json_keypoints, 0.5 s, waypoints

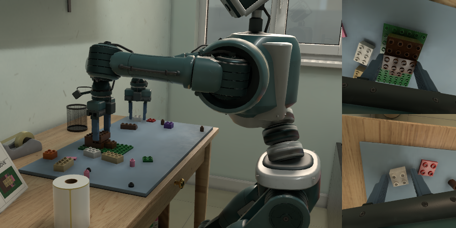R 555 -371 31, 0 0 -100, -95 -32 0, 48. L 510 22 61, 0 0 -100, -1 -100 0, 63. Base. Camera -134 1160 449, 32 -92 -23, -94 -34 4
{"right": {"points": [554.1, -371.1, 151.1, 586.6, -360.3, 31.3, 522.5, -381.7, 31.0]}, "left": {"points": [510.2, 21.2, 181.5, 509.9, -19.6, 61.3, 510.5, 63.0, 61.7]}, "base": [0.0, 0.0, 0.000]}

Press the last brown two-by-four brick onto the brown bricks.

{"left": {"points": [509.8, 20.3, 178.8, 509.5, -15.5, 58.7, 510.1, 57.1, 59.0]}, "base": [-0.1, 0.0, 0.000]}
